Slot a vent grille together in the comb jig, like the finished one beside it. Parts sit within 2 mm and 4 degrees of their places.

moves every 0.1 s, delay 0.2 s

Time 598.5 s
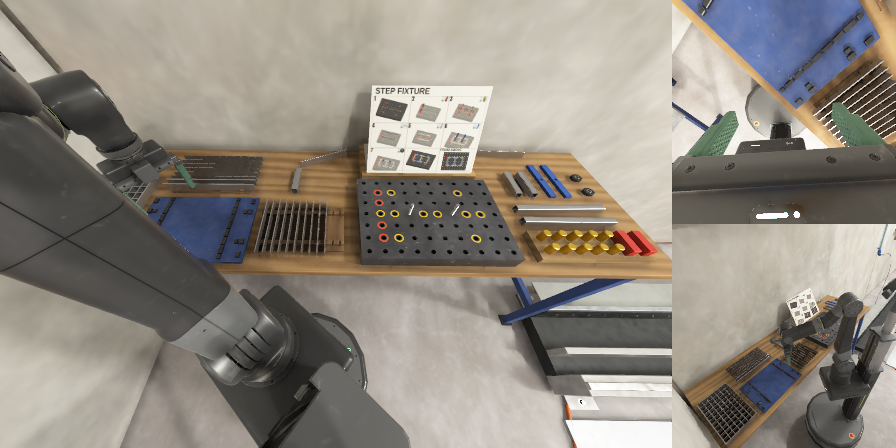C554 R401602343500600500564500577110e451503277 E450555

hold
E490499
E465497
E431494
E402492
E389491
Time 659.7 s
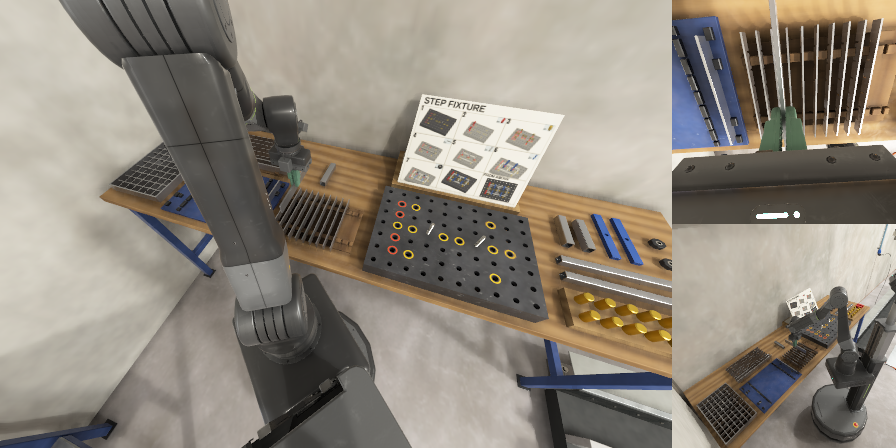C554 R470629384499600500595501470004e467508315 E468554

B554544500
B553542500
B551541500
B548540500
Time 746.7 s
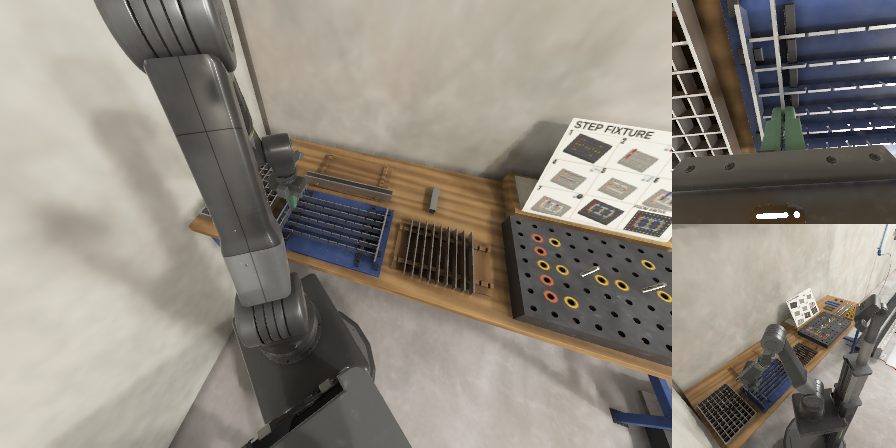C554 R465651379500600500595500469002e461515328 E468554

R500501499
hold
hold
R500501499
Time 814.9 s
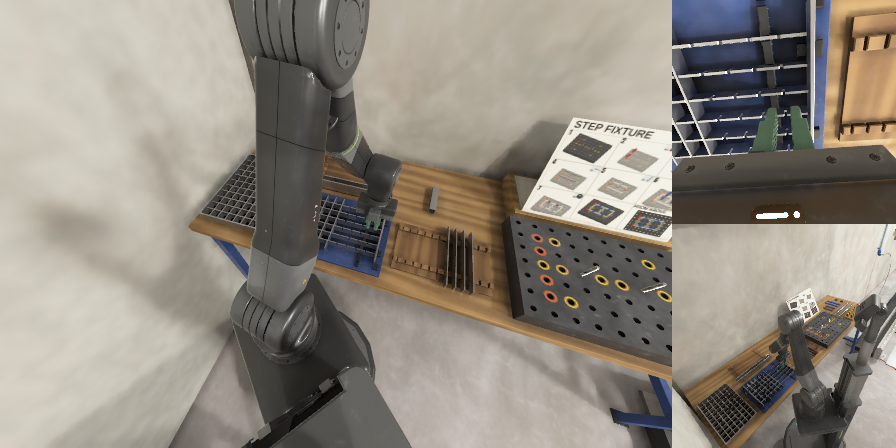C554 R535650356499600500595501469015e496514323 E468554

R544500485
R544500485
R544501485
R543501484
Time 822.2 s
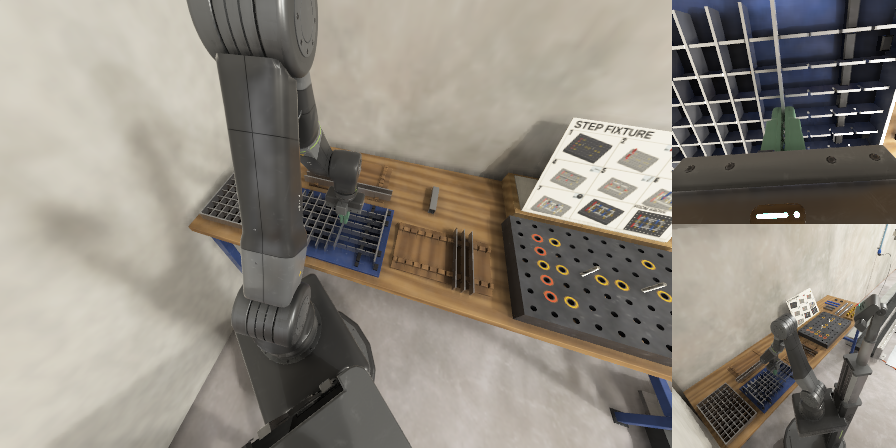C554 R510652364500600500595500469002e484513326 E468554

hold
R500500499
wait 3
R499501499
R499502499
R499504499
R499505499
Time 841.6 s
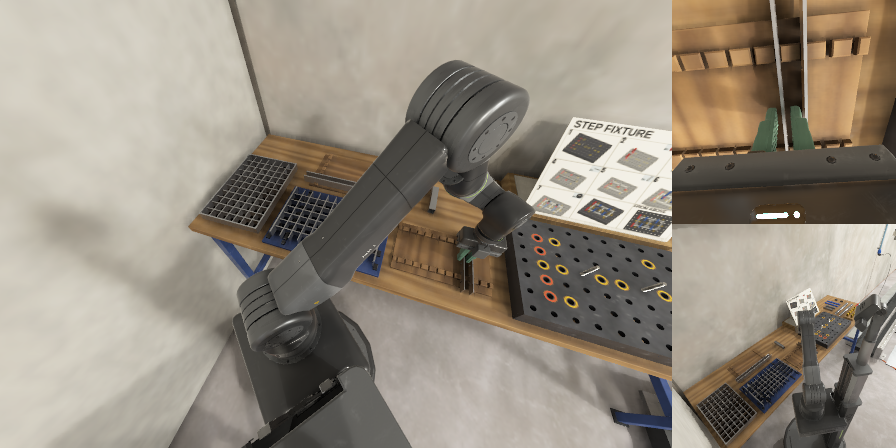C554 R605660333500600500595500469015e541536318 E468554

hold
R498500500500500500494
hold
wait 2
R499499500500500500492
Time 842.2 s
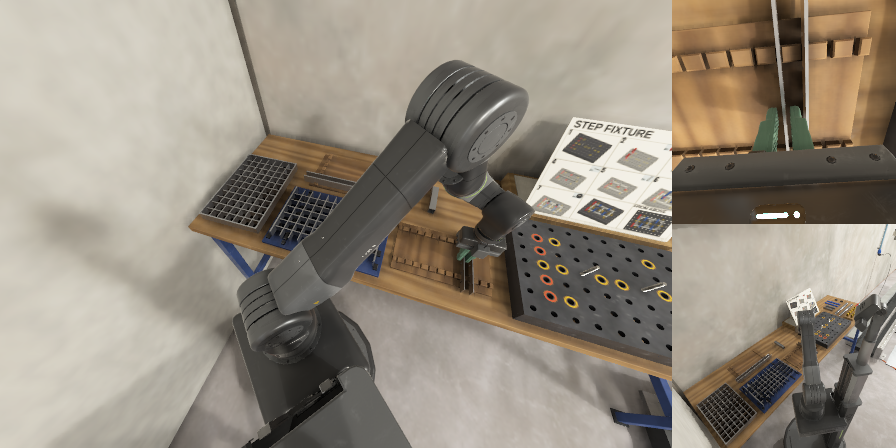C554 R605661333500600500595500469008e541536318 E468554

hold
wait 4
R499496500
R499491500
R499485500
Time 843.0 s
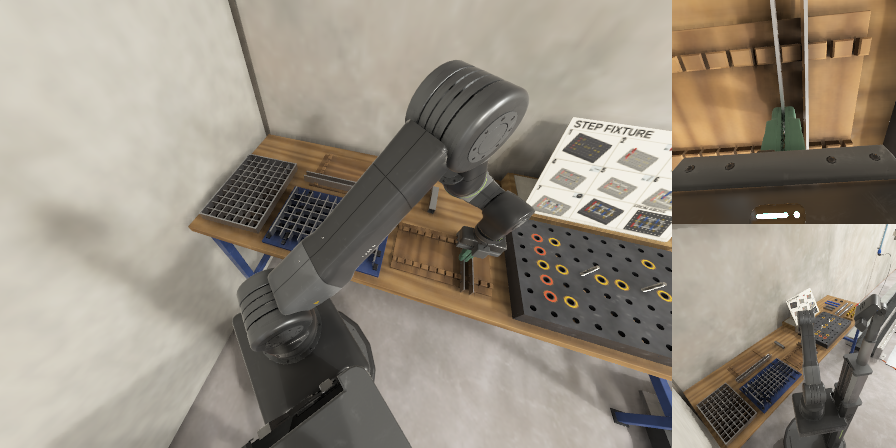C554 R605661333500600500595500469002e541536318 E468554

R499480500
R496478502
R491479503
R481486506
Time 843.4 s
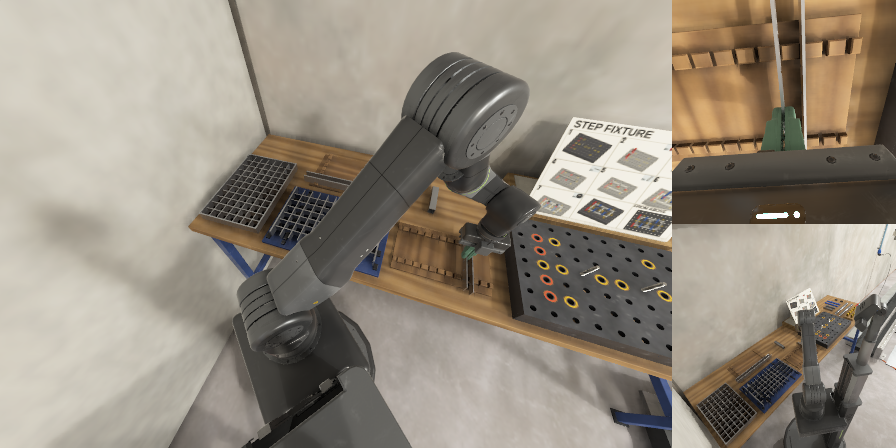C554 R605655333500600500595500469002e539533316 E468554

R471493509
R462498513
R457499514
R454500515
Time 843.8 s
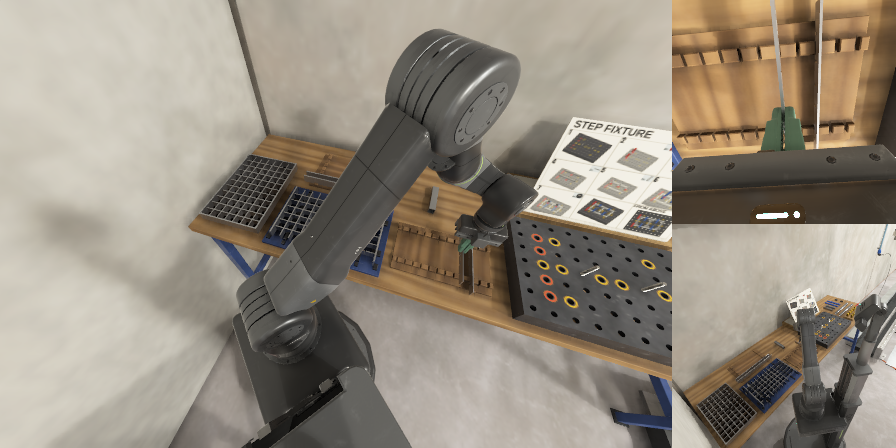C554 R598649336500600500595500469002e532527316 E468554

R453500515
R453499515
R454498514
R454498515
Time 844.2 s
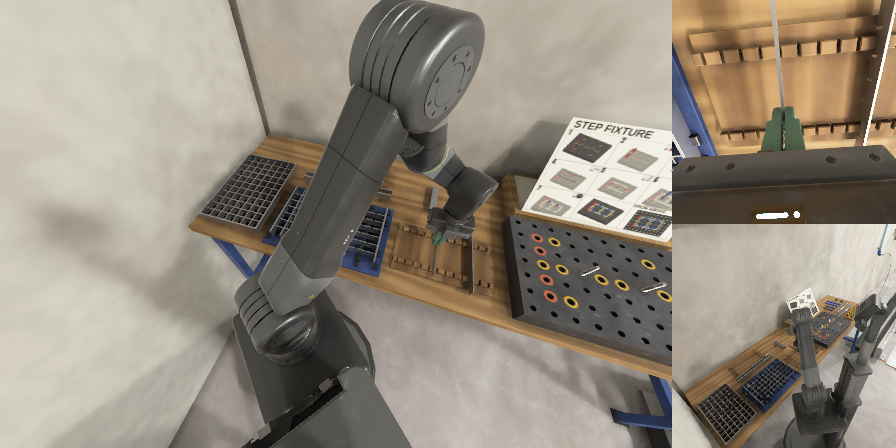C554 R579649342500600500595500469002e521522318 E468554

R454499515
R454499516
R453499515
R453498515
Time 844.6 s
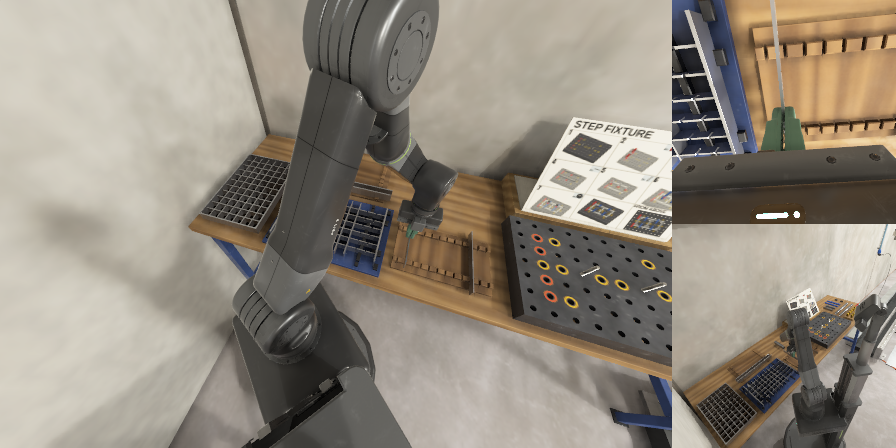C554 R560649348500600500595500469002e510517320 E468554

R454499514
R458499513
R462500511
R470500509
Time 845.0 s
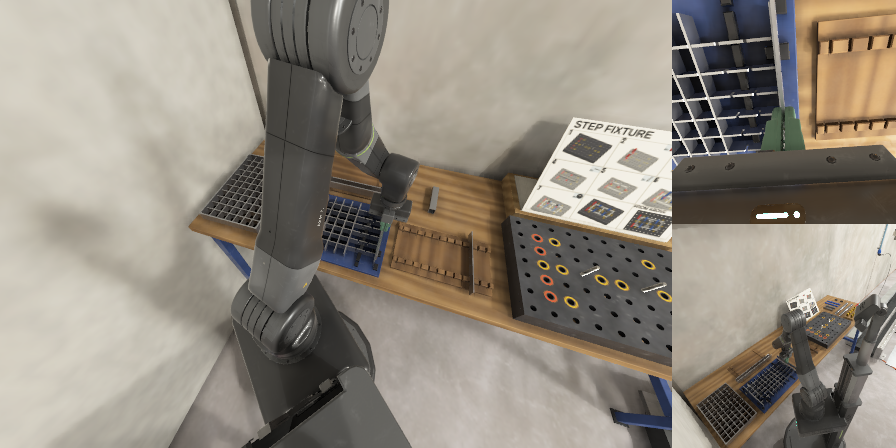C554 R540649355500600500595500469002e499514321 E468554

R478502506
R487505504
R493507501
R497507500
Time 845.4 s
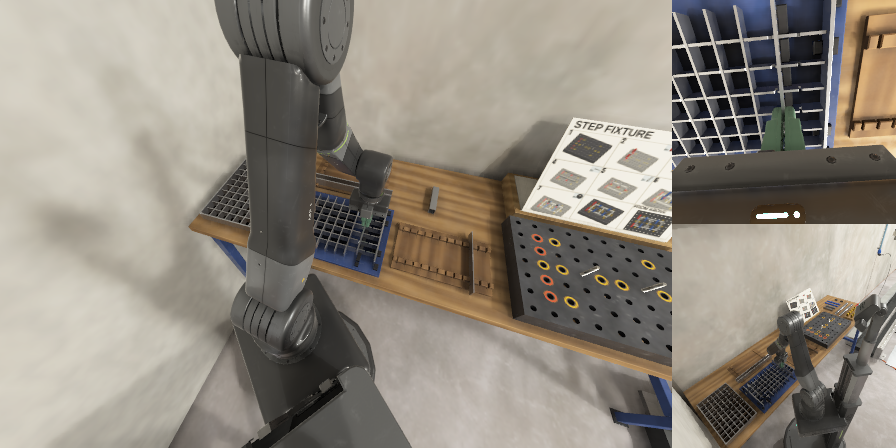C554 R527649359500600500595500469002e492513322 E468554

R499506500
hold
R499501499
hold
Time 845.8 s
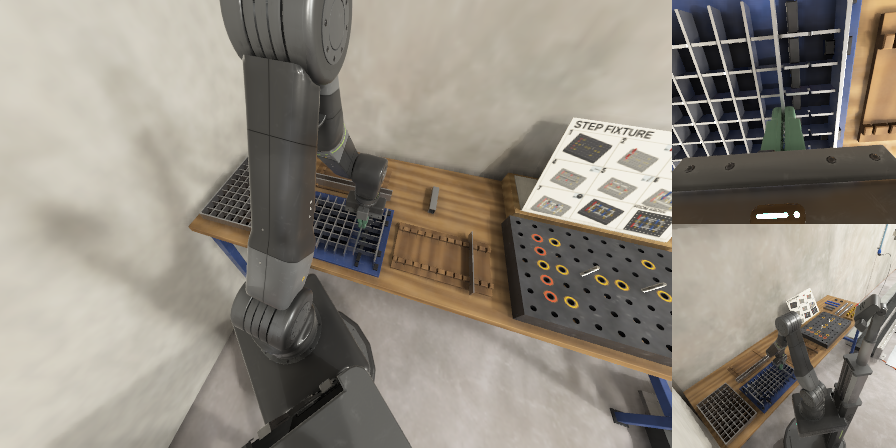C554 R525652359500600500595500469002e493514325 E468554

hold
hold
hold
R500500499
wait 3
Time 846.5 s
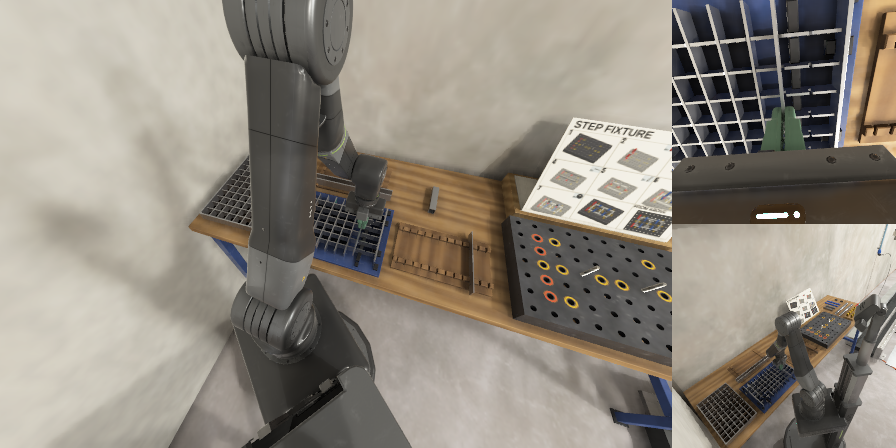C554 R525653359500600500595500469002e493514325 E468554

R500501499500500499500
R501503499
R501505499
R500506499
R499506499
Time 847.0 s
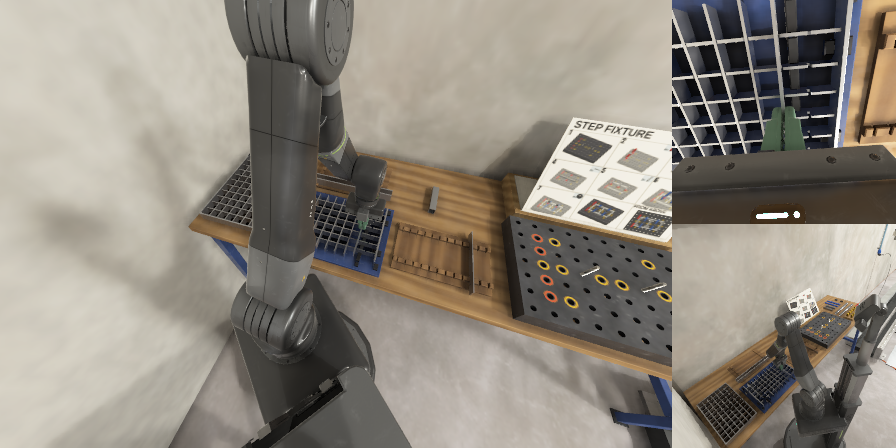C554 R526654359500600500595499469002e493515326 E468554

R499505499
R499504499
R499504499
R499504499
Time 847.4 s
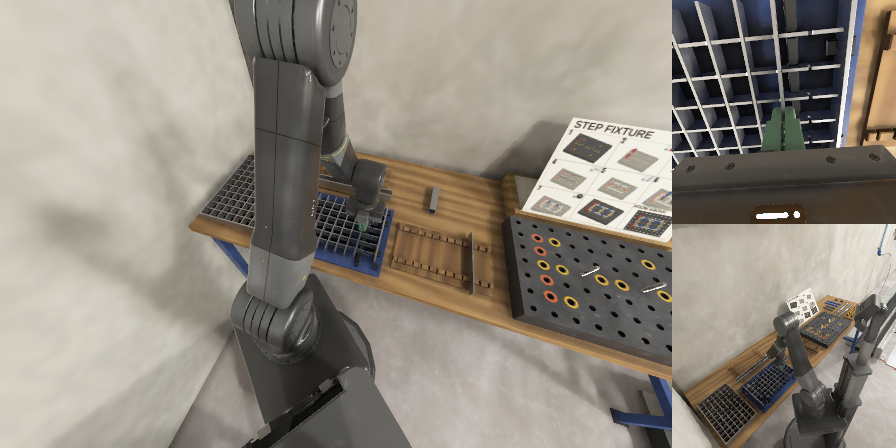C554 R526656359501600500595499469002e494516328 E468554

R500504499
R500504499
R499504499
R499503499
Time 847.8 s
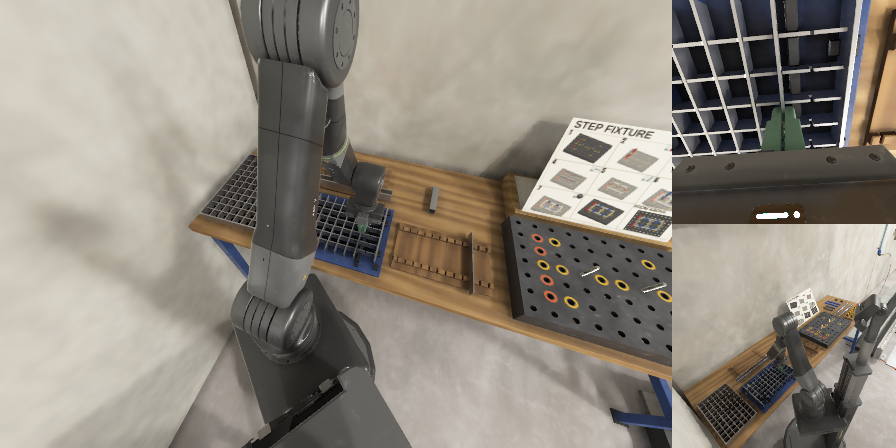C554 R526658359501600500595499469002e495517330 E468554

R499503499
hold
hold
R500501499500500500514
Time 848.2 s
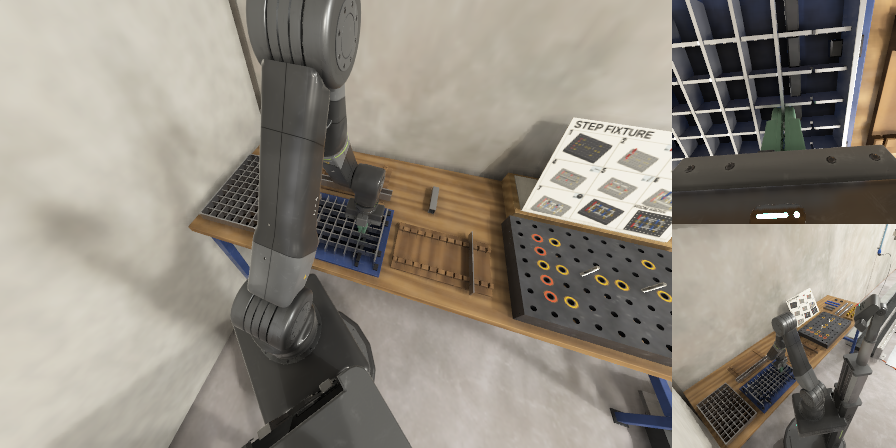C554 R526660359501600500595499469002e495518331 E468554

R500501499500500500513
hold
hold
R499500500
hold
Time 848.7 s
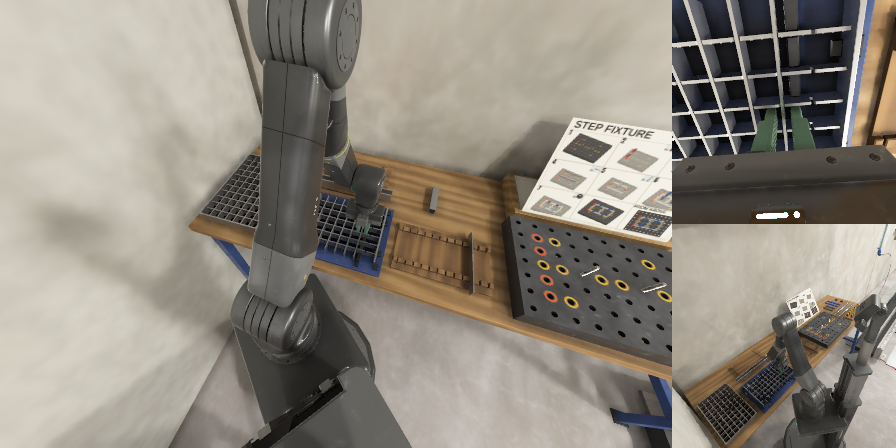C554 R526660359500600500595500469016e496518332 E468554

hold
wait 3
R500495499
R500491499
R500484499
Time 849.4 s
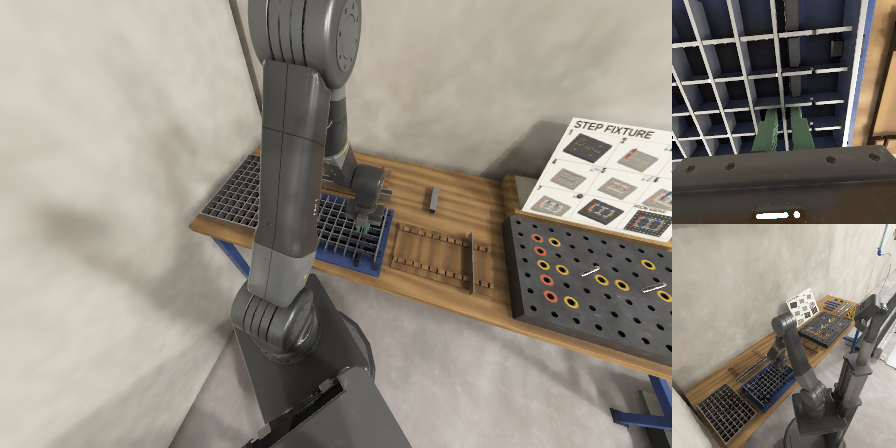C554 R526660359501600500595499469015e496518332 E468554

R501480499
R509481496
R519487492
R530493489
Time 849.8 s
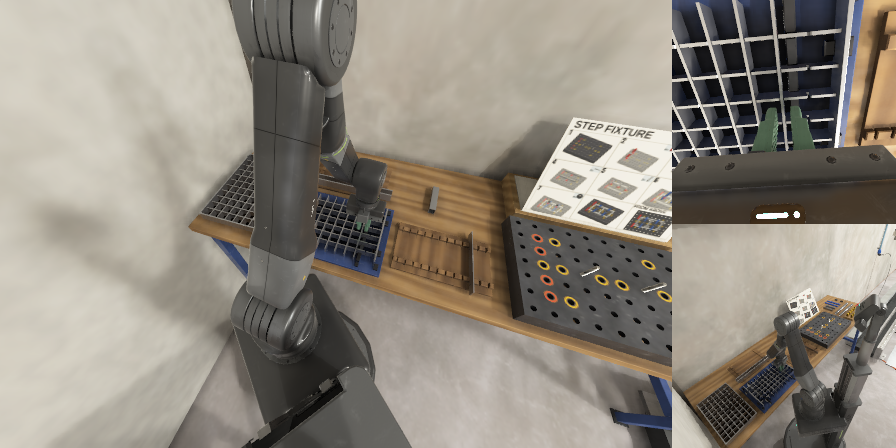C554 R526654359501600500595499469015e494515326 E468554

R538498487
R544500485
R546501484
R545500484
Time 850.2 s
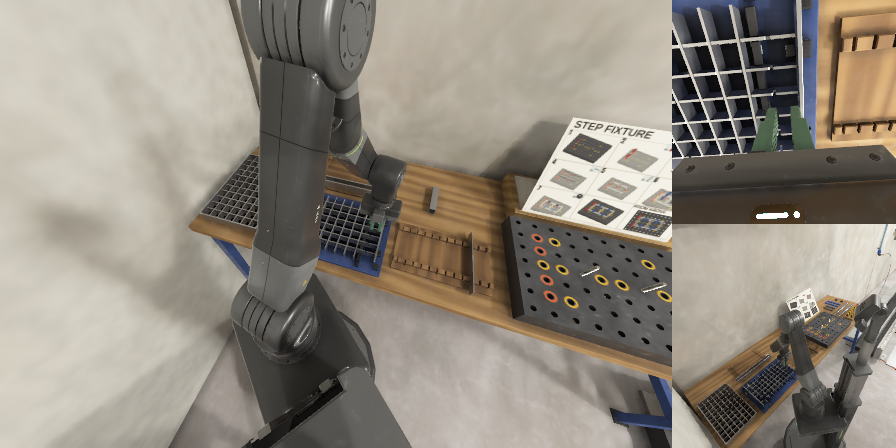C554 R538651355500600500595500469015e499514322 E468554

R545500485
R545499485
R545500484
R545499484
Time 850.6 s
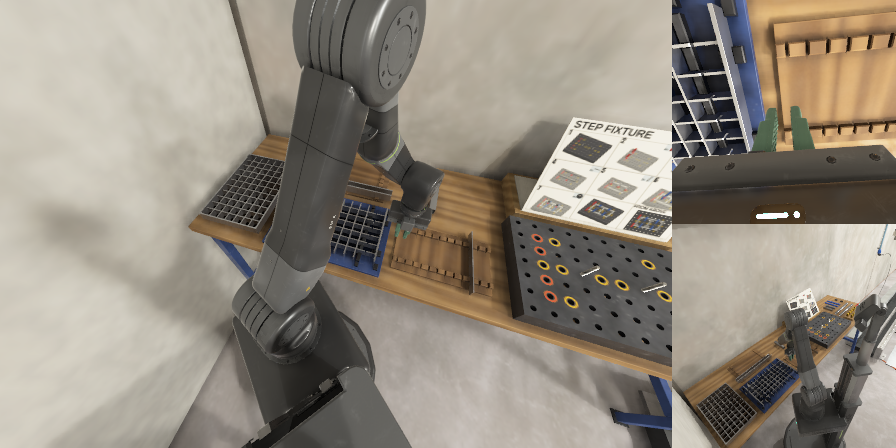C554 R558651349500600500595500469015e510517321 E468554

R546499484
R546499485
R545500485500500500500
R545500485
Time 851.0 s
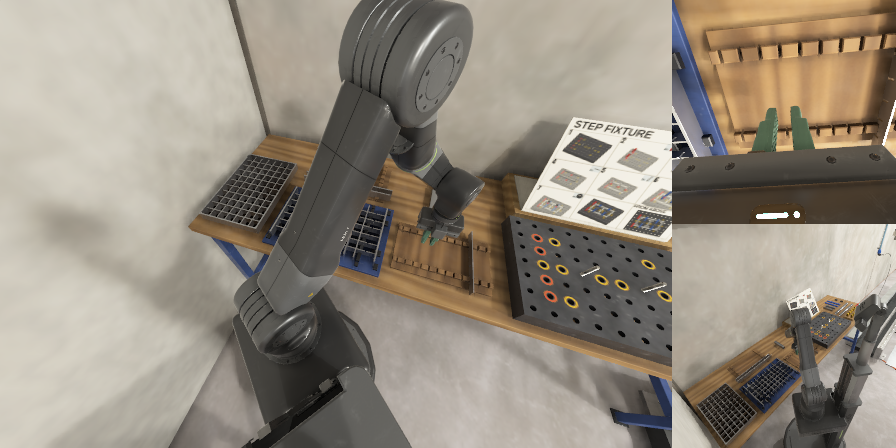C554 R578651342500600500595500469015e522522319 E468554

R544500484
R541499486
R536500488
R527503491
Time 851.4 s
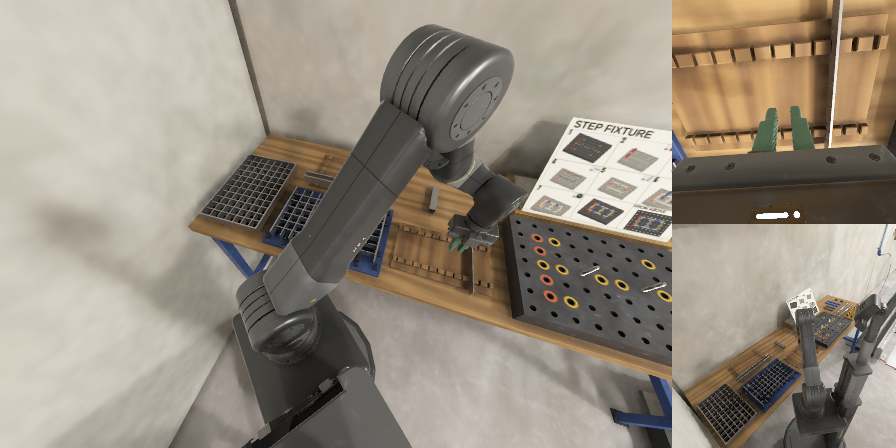C554 R598651336499600500595501469015e533528316 E468554

R518507493
R509512497
R502515499
R499514501
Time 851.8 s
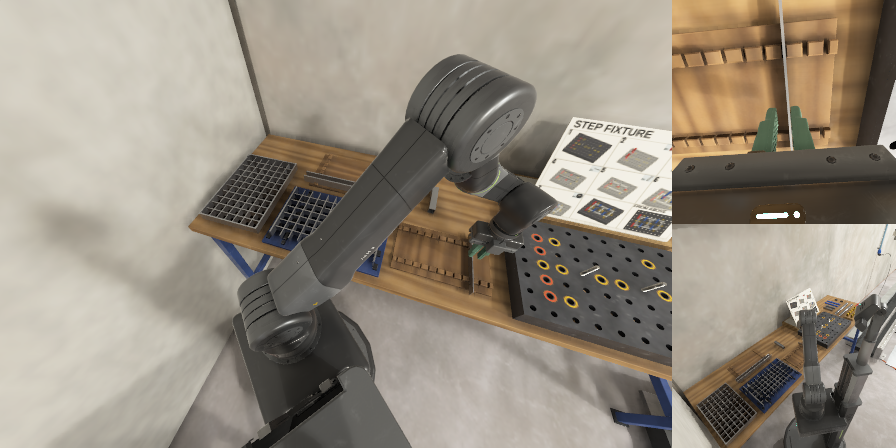C554 R610652331500600500595500469015e541534315 E468554

R498512500
R498510500
R499507500
R499503501
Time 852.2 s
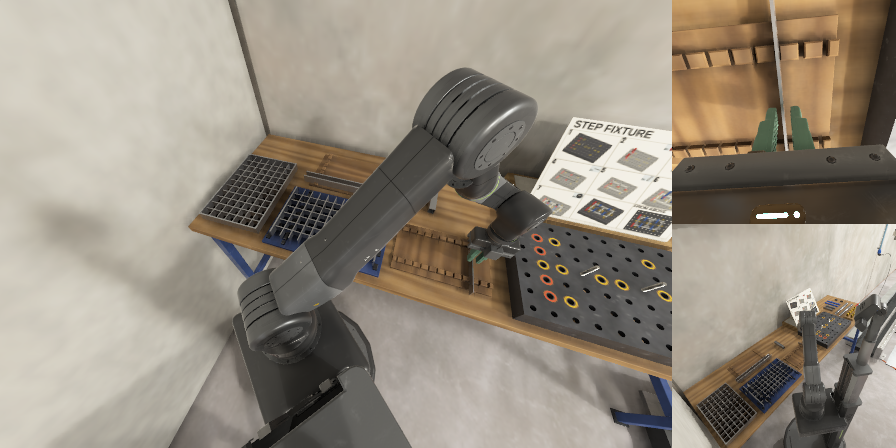C554 R611659331500600500595500469015e544537316 E468554

hold
hold
hold
hold
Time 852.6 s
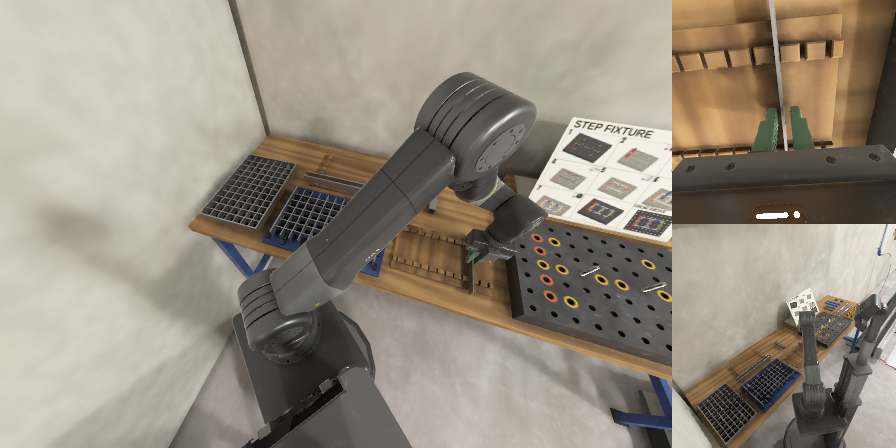C554 R611661331500600500595500469015e545538317 E468554

hold
R498499500
hold
hold
hold
R499499501500500500494
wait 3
R499499500500500500492
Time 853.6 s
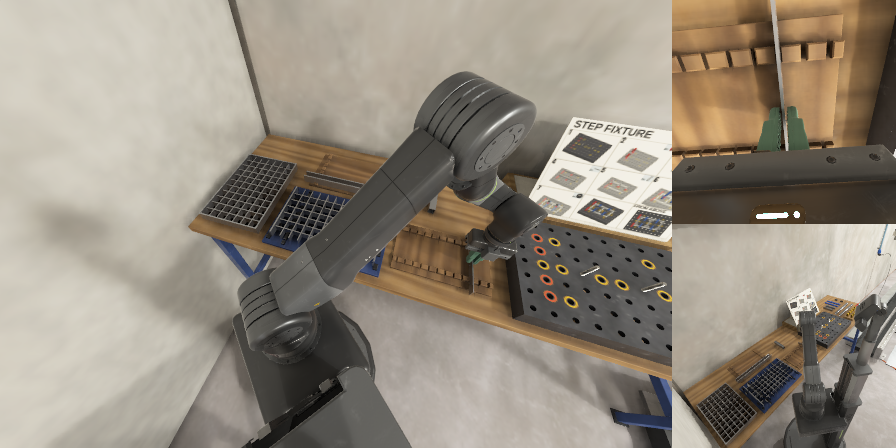C554 R611661331500600500595500469008e545538317 E468554

hold
hold
hold
hold
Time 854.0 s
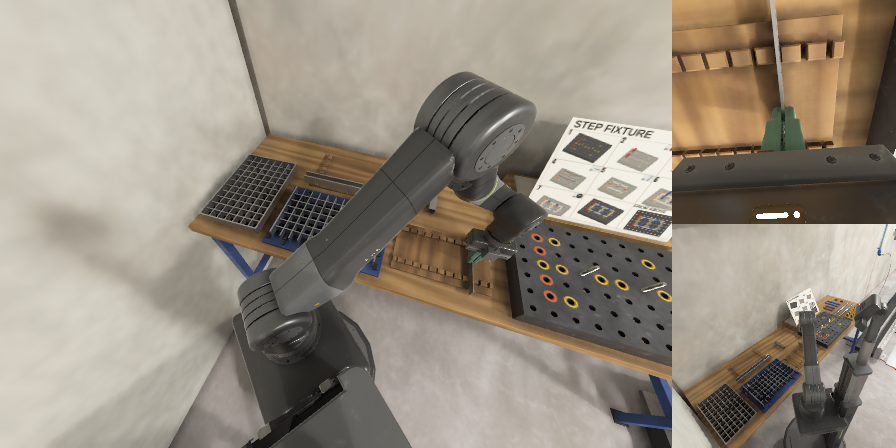C554 R611661331500600500595500469002e545538317 E468554

hold
R498496500
R498492500
R499486500
R498481500
R497479501
R494480502
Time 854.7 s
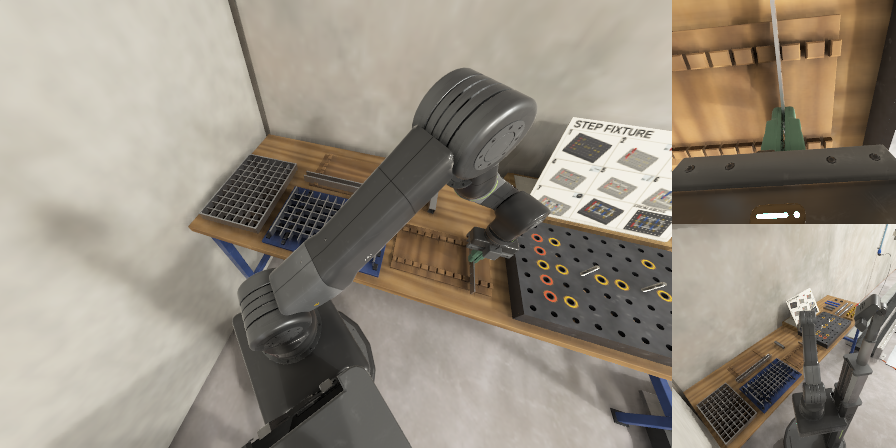C554 R611658331500600500595500469002e543537316 E468554

R485485505
R474491508
R465495511
R460498514
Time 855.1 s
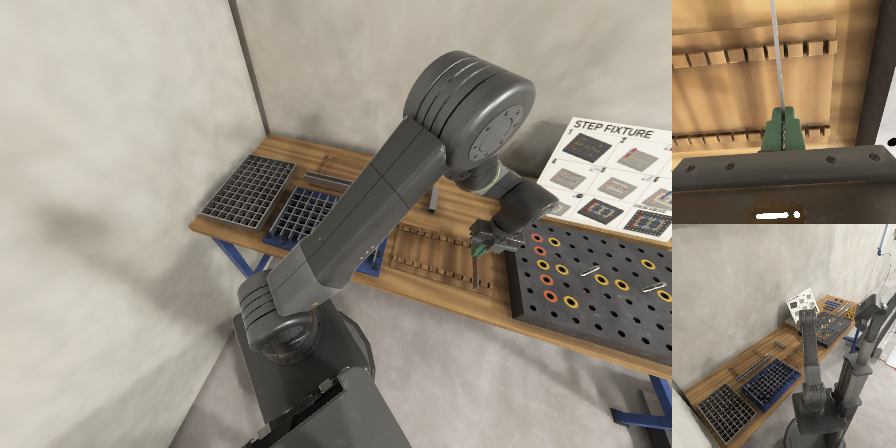C554 R608650332500600500595500469002e538532315 E468554

R457499515
R456499515
R456499514
R455499514
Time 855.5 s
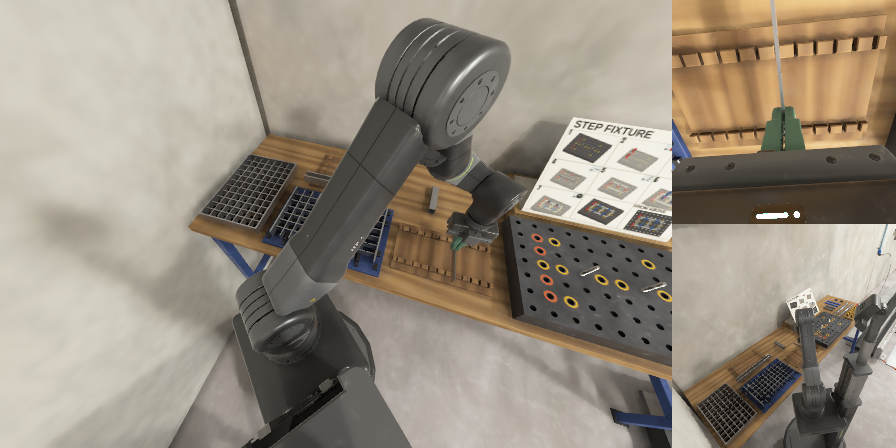C554 R592649338500600500595500469002e529525317 E468554

R455500514
R455500515500500500500
R456499515
R455499514
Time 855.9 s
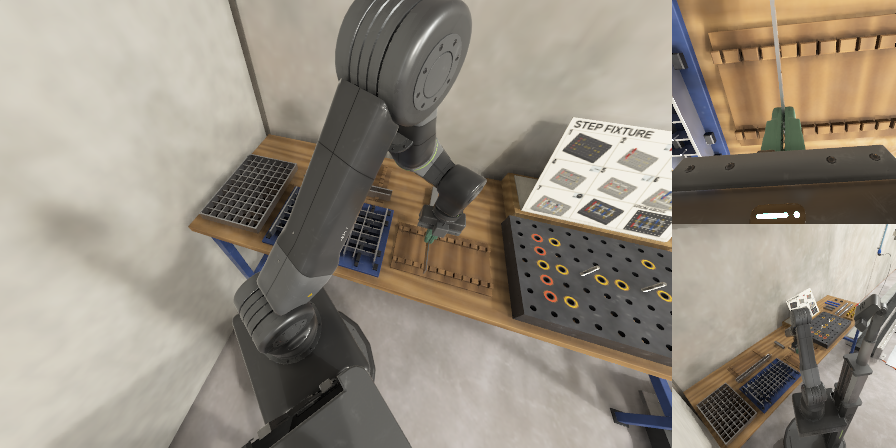C554 R573649344500600500595500469002e518520319 E468554

R455499514
R456500514
R458500513
R461499512
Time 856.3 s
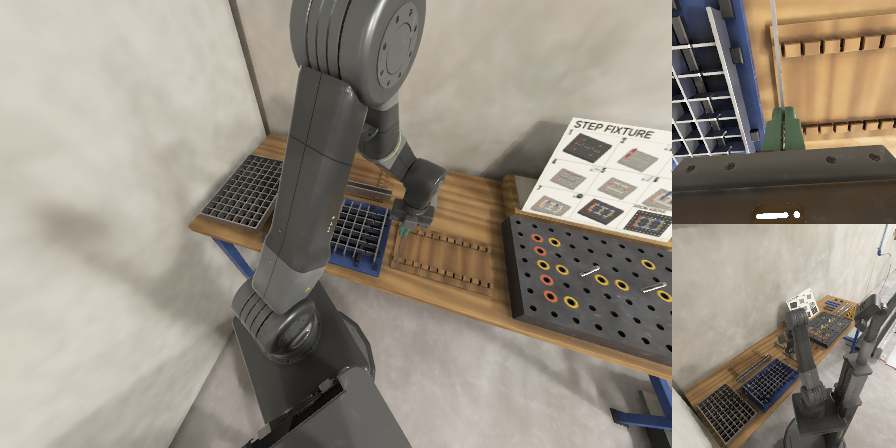C554 R557649349500600500595499469002e507516320 E468554

R468499510
R474500508
R482503505
R489505502
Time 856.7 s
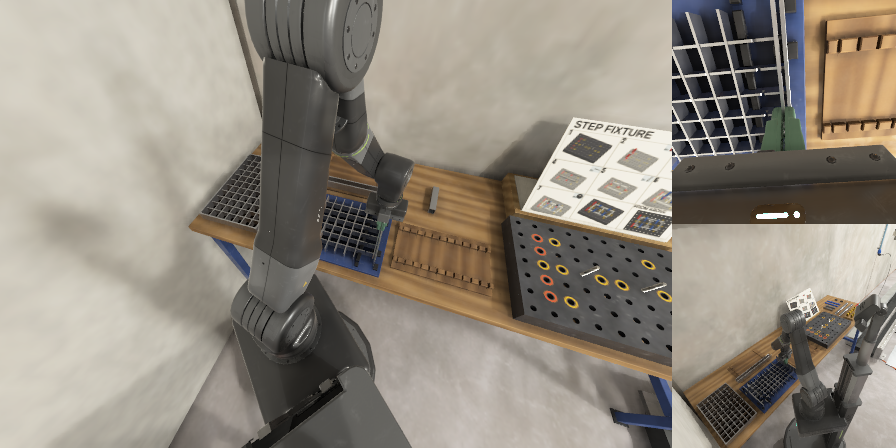C554 R538649355501600500595499469002e498514321 E468554

R495506501
R498505500
R499503499
hold
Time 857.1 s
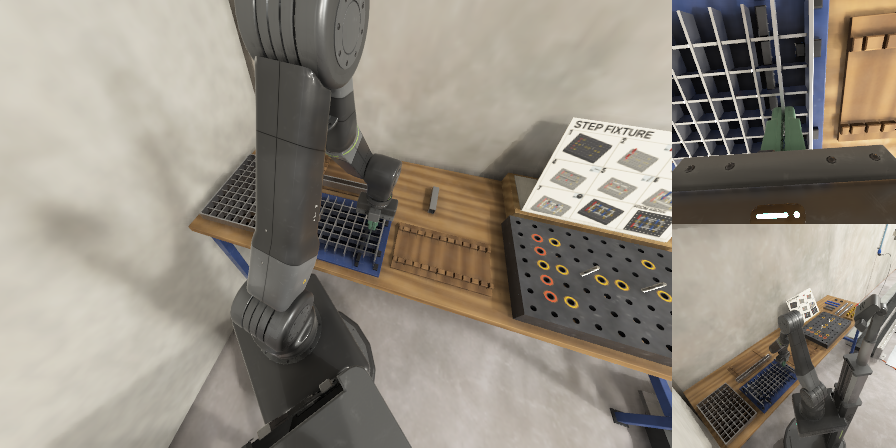C554 R533651357500600500595500469002e496514323 E468554

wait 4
R500500499
hold
hold
hold
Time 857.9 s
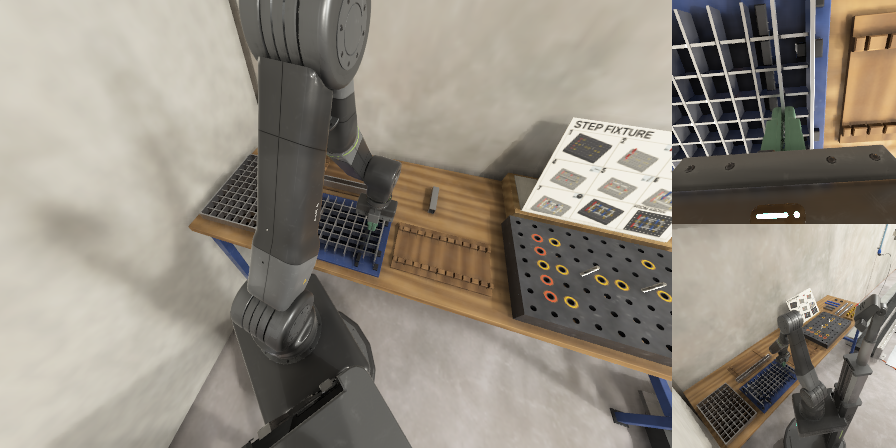C554 R533652357500600500595500469002e497514324 E468554

R499501499
R499502499
R500504500
R500505500
R499505499
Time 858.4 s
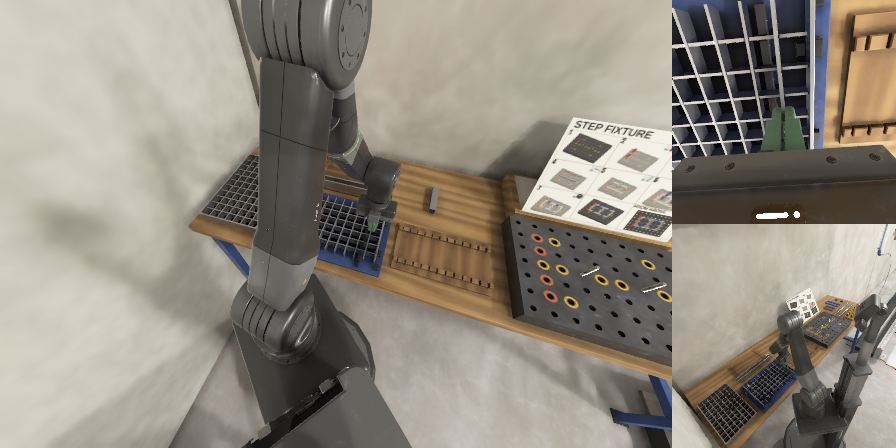C554 R533653356500600500595500469002e497515324 E468554

R499506499
R499506499
R499505500
R499503500
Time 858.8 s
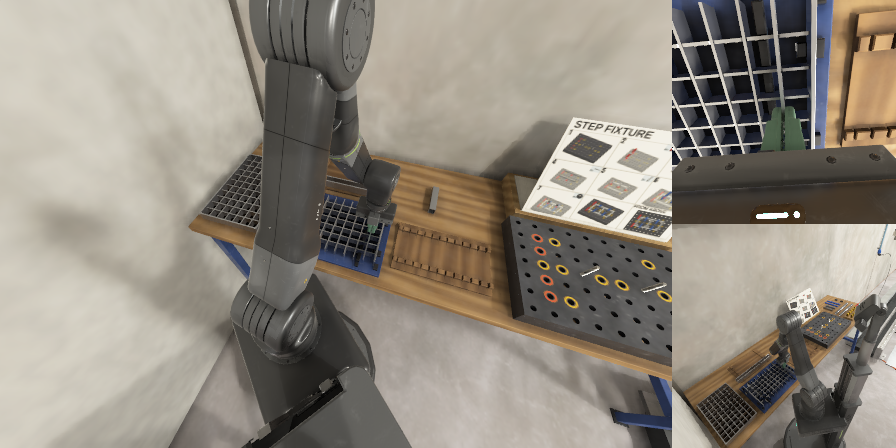C554 R533655356500600500595500469002e498516327 E468554

R499503500
R499504499
R499504499
R499503500
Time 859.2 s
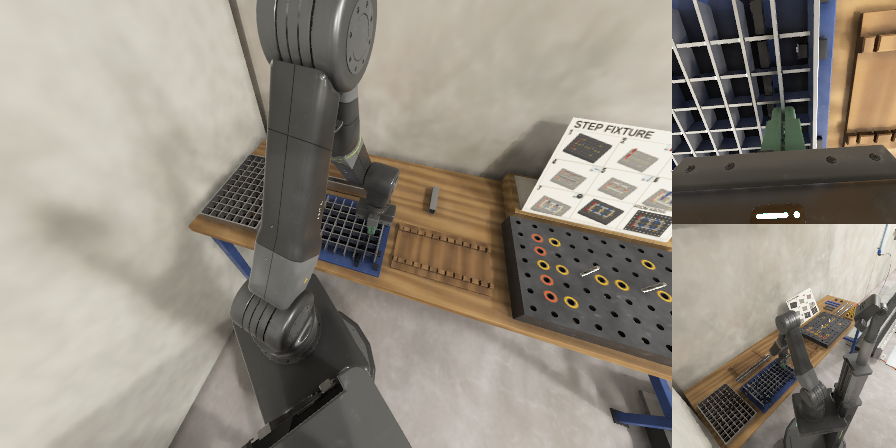C554 R533657357500600500595500469002e499517328 E468554

R500503500
R500503500
R499503500
hold
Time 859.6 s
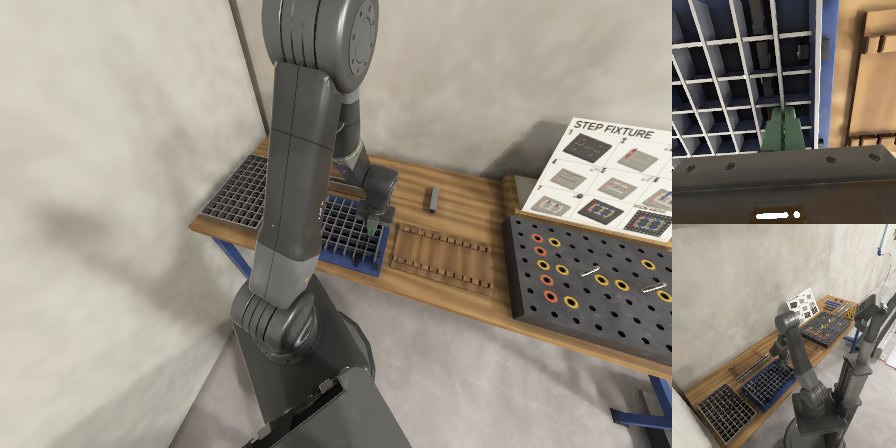C554 R533659357500600500595500469002e500518330 E468554

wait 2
R499501499500500500514
R499501499500501500513
hold
R499501499500500500500
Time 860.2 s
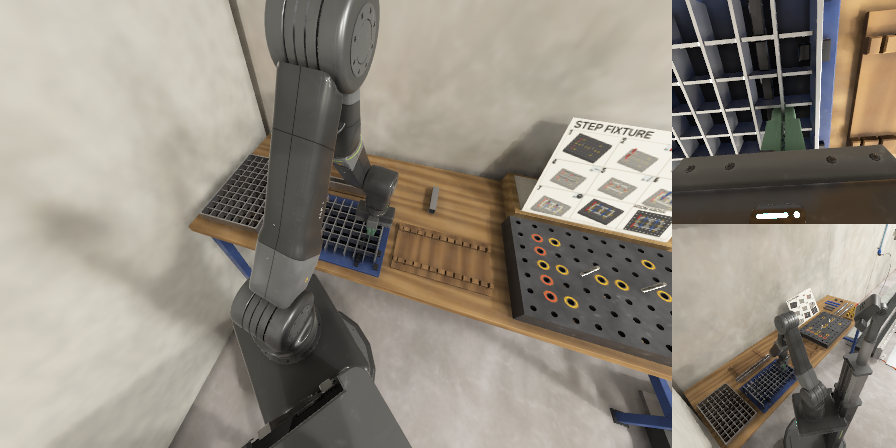C554 R533660357500600500595500469002e500518330 E468554

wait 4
R500499500
hold
hold
hold
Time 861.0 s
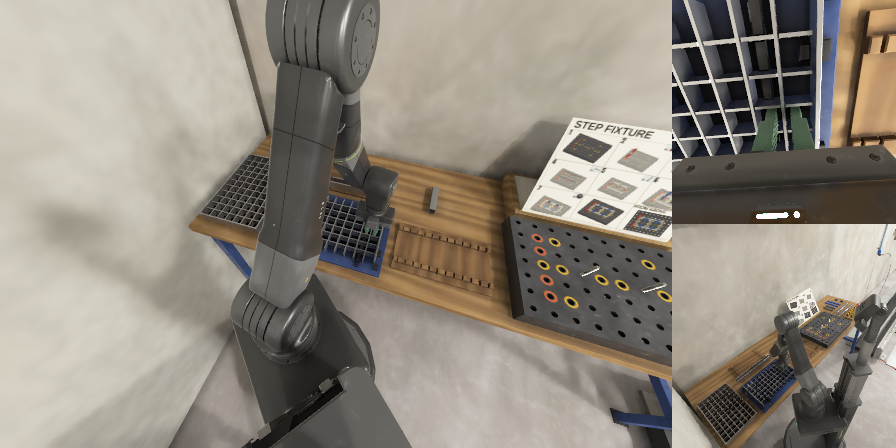C554 R533660357500600500595500469015e500519331 E468554

R499496499
R499491499
R499485499
R499481500500501500500
R498482504500504500500
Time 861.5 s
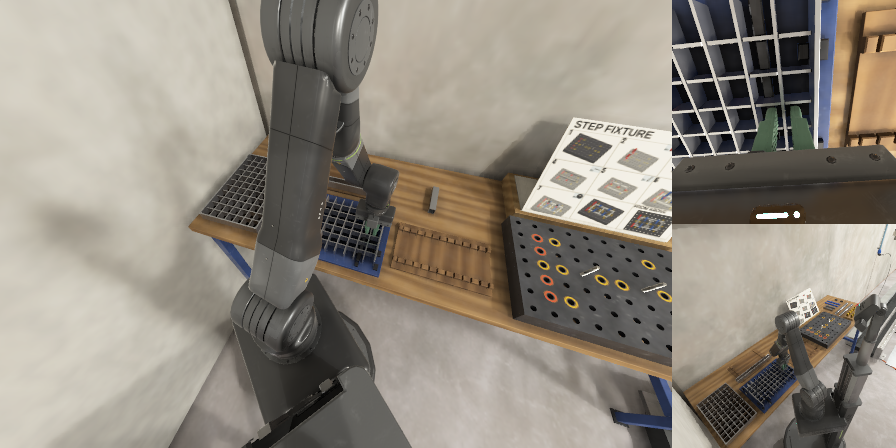C554 R533657357500600500595500469015e500518329 E468554

R496487509500508500500
R494493514500511500500
R493497517500514500500
R492499519500516500500
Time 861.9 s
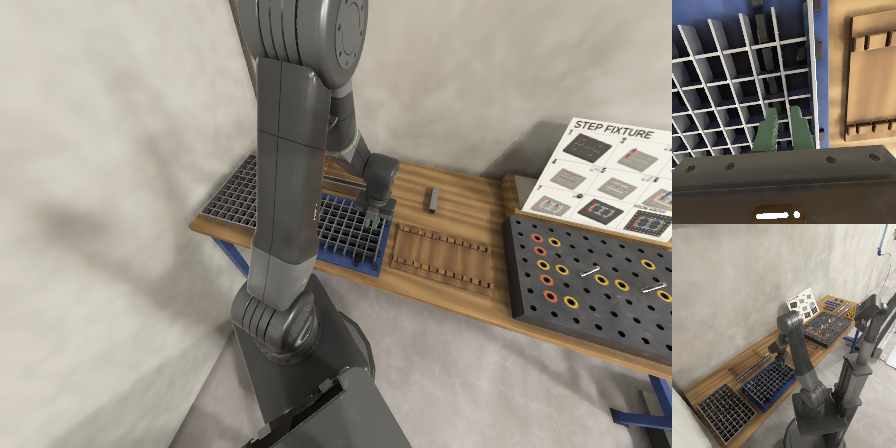C554 R532651359500600500592500461015e496515325 E468554

R492499520500516500500
R492499520500516500500
R492500520500517500500
R492500520501517500500
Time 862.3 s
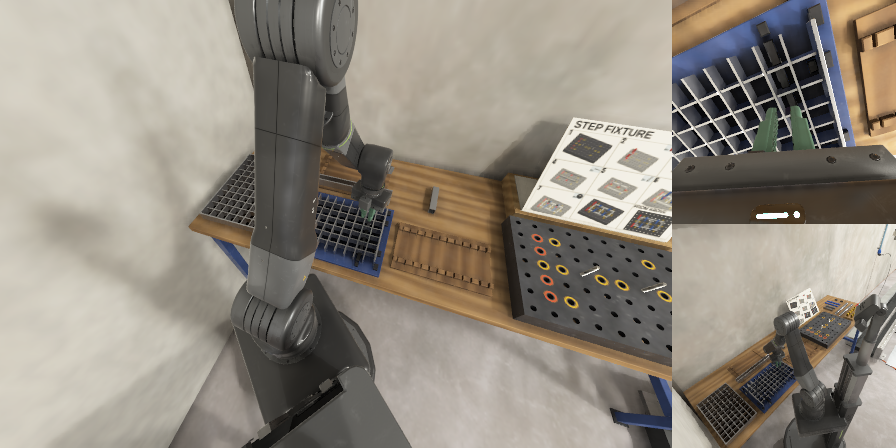C554 R529651368500600499581500441015e494516328 E468554

R492499520501517500500
R492499519500516500500
R492499520500516500500
R492500520501517500500
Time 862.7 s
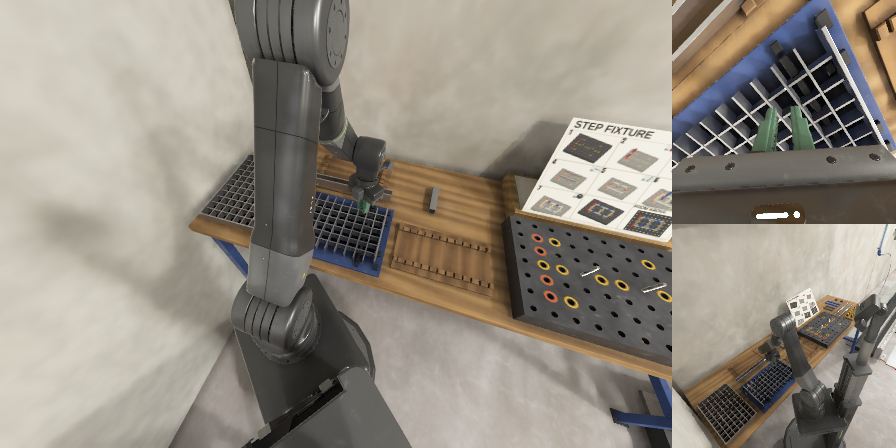C554 R526651375500600500566500425015e492517332 E468554

R492500519501517500500
R492500519500517500500
R493499519500516500500
R493499520500516500500
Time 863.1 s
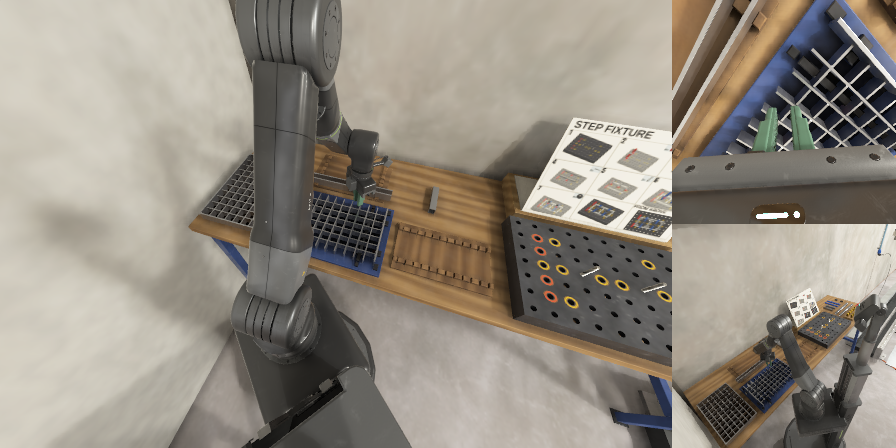C554 R523651385500600500542500409015e491520336 E468554

R492500519500517500500
R492500520501517500500
R492499520501516500500
R492499519500516500500
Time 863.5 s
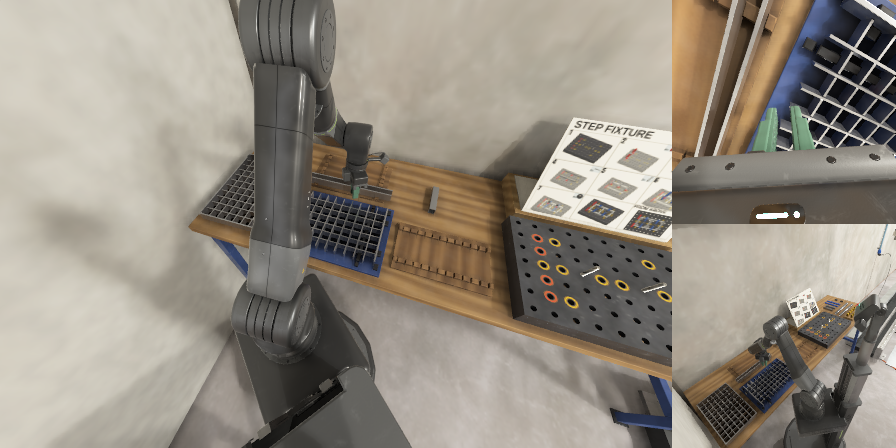C554 R520651394500600499518499402015e489522341 E468554

R492499519500517500500
R492499519501517500500
R493499519501516500500
R493499517500514500500
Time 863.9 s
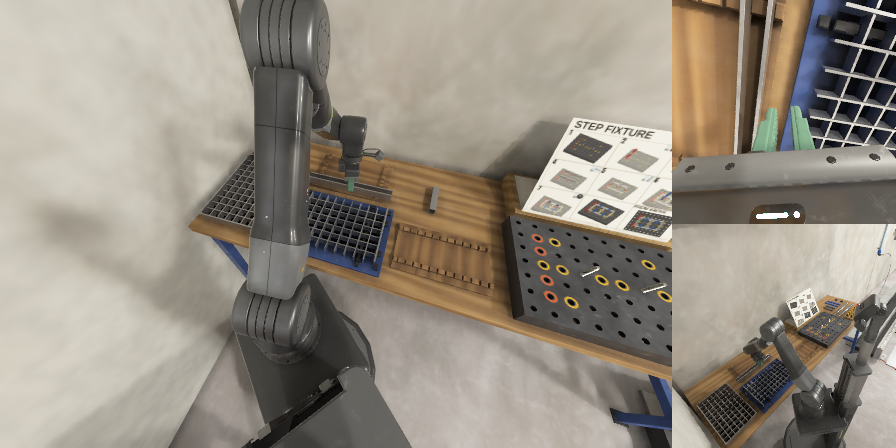C554 R516651403500600499493500400015e487525345 E468554

R494500514500512500500
R496505511501509500500
R497510507501506500500
R498513503500503500500
